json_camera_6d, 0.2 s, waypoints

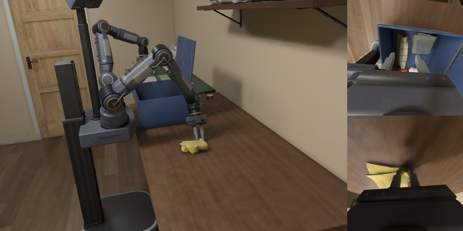R 143 121 1683, 17 98 -14, 97 -14 18, 22. L -201 -306 2228, 8 94 33, 97 -14 18, 56. Base. Camera 711, -8 -94 -33
{"right": {"position": [0.143, 0.121, 1.683], "rotation": [-0.153, 0.168, 0.974, 0.973, -0.145, 0.177], "gripper": 0.022}, "left": {"position": [-0.201, -0.306, 2.228], "rotation": [-0.221, -0.306, 0.926, 0.972, -0.145, 0.185], "gripper": 0.056}, "base": [0.000, 0.000, 0.000]}

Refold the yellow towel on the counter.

{"right": {"position": [0.143, 0.121, 1.683], "rotation": [-0.163, 0.169, 0.972, 0.972, -0.144, 0.188], "gripper": 0.014}, "left": {"position": [-0.201, -0.306, 2.227], "rotation": [-0.216, -0.313, 0.925, 0.973, -0.144, 0.179], "gripper": 0.056}, "base": [0.000, 0.000, -0.001]}
